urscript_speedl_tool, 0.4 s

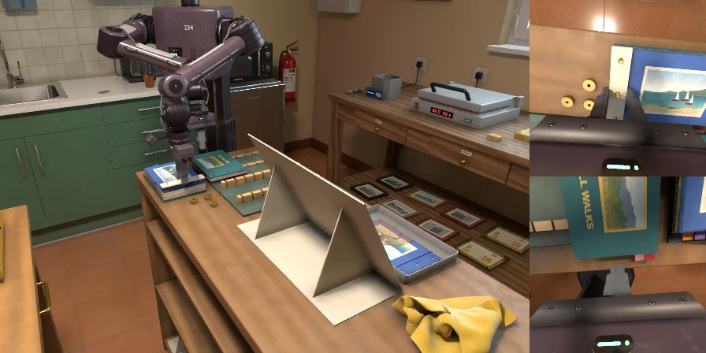R -240 548 1416, 7 99 -12, -85 0 -52, 0. L -258 540 1117, 0 100 -1, -52 1 86, 27. Base. Camera 603, 0 43 90, 100 0 0

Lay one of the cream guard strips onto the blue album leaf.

speedl(in_tool([0.000, 0.000, 0.000, 0.00, 0.00, 0.00]), a=5) # right
rq_move(255) # right
speedl(in_tool([-0.002, 0.001, 0.023, 0.00, 0.00, 0.00]), a=5) # left
rq_move(206) # left
set_base([0.000, 0.000, 0.000])
